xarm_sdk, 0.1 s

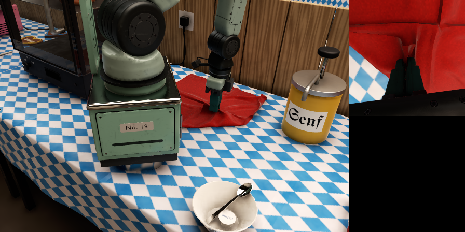R 258 131 45, -3 4 -100, 57 82 1, 7. Camera -2 -694 573, 12 82 -55, 99 -14 0
arm.set_servo_cartesian([257.7, 131.2, 45.2, 179.2, -2.7, 145.0])
arm.set_gripper_position(68)

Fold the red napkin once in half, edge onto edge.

arm.set_servo_cartesian([257.7, 114.8, 63.2, 177.5, -5.0, 154.1])
arm.set_gripper_position(62)
